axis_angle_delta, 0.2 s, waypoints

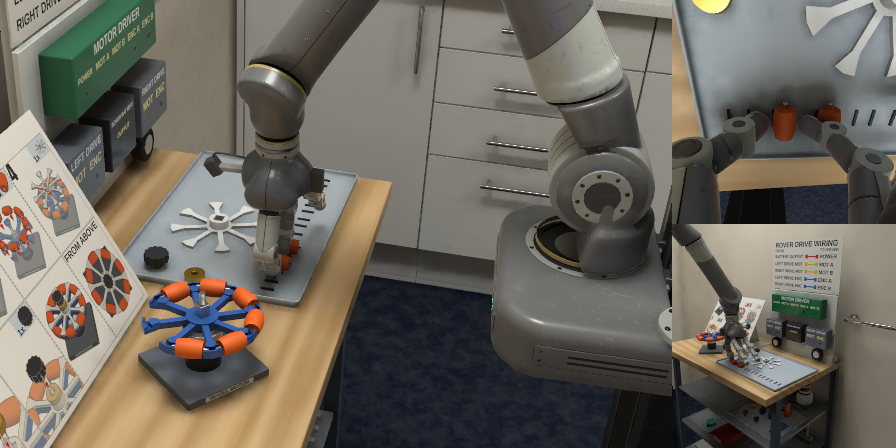R 472 -93 832, -1 -9 -100, -7 -99 9, 28, tips 0 -27 176, 30 125 157, 0 24 178, -30 125 157. Camera 221 1160 1640, 12 -85 -51, -99 -16 5

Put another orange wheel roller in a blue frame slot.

position: 0.0 0.0 0.0; rotation: -0.17 -0.98 -0.10 0.1; gripper: 2.8; thumb: 0.0 0.1 0.0; index: 0.0 0.0 0.0; middle: 0.0 0.1 0.0; ring: 0.0 0.0 0.0
